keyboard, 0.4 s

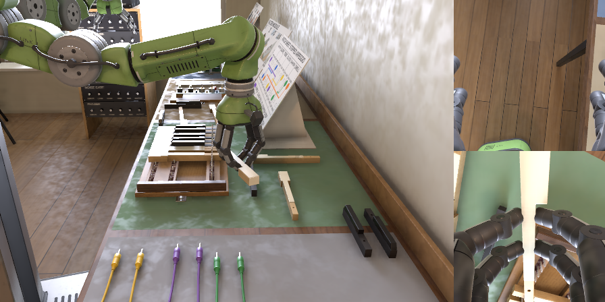R 25 381 777, 0 100 -1, -91 0 -42, 5, tips 19 -11 146, 18 11 146, -18 10 146, -18 -12 146. L -446 224 1647, -6 85 52, 99 0 11, 126, tips 18 74 147, 18 -74 147, -18 -74 147, -18 74 147. Base. Camera 486, 0 42 91, 100 0 0

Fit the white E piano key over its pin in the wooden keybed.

R> a18 f1 w49 e28 x5
